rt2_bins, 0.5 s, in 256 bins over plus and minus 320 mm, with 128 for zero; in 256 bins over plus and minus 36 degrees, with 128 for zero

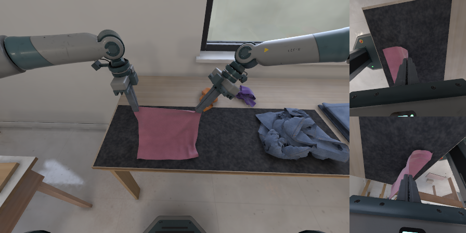R 562 -104 193, -19 56 -81, -96 -28 3, 2. L 570 167 193, -5 -9 -99, 100 -3 -4, 2. Base. Head 0 49. Camera 134 0 638, 66 0 -75, 0 -100 0

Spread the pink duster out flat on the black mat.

0 147 127 110 128 128 128 255 146 129 110 128 129 128 255 128 128 128 128 128
